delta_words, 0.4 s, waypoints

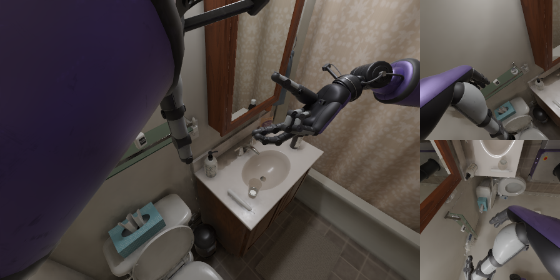R 184 370 524, -96 -23 -12, -19 94 -28, 168, tips 26 -19 216, 41 182 218, 11 183 219, -17 70 116, -37 68 105. L -124 285 329, 0 100 0, 66 0 -75, 168, tips 26 18 216, 37 -182 218, 7 -183 219, -22 -184 213, -49 -181 180. Camera 1003, -2 70 71, 100 2 0

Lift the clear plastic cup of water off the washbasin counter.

R left 9 down 8 away 16 tipnear 34 cw 11 tipleft 3t500500500m499500500r500500500l501500500 L right 0 tipaway 0
